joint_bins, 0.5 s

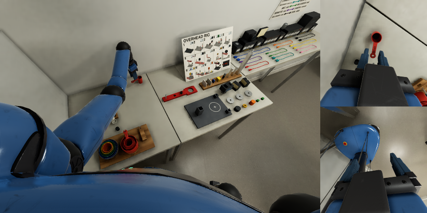R joints 0 -55 144 0 -89 0, 122 -215 -6, 0 0 -100, 0 -100 0, 94. L joints 12 51 47 4 -94 -48, 710 333 89, 8 -6 -99, -60 -80 0, 30. Torso joints 656. Base. Head 12 58. Camera 98 14 748, 52 11 -85, 21 -98 0

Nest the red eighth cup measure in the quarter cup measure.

128 128 128 128 128 128 255 128 128 120 128 137 128 81 128 128 128 128 128 128
